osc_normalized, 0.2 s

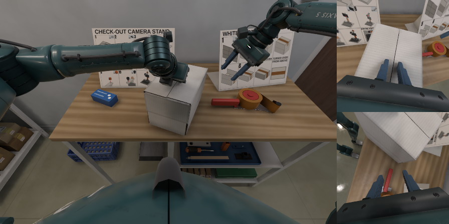R 585 -236 1060, 8 39 -92, 85 45 27, 52. L 547 -27 1054, 62 -26 -74, -39 -92 0, 24. Base. Head 0 48. Camera 107 0 1357, 67 0 -74, 0 -100 0

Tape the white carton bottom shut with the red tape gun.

[0.031, -0.110, -0.046, -0.100, 0.050, -0.120, 0.05, 0.000, 0.000, 0.000, 0.000, 0.000, 0.000, 0.56, 0.000, 0.000, 0.000, 0.000, 0.000]
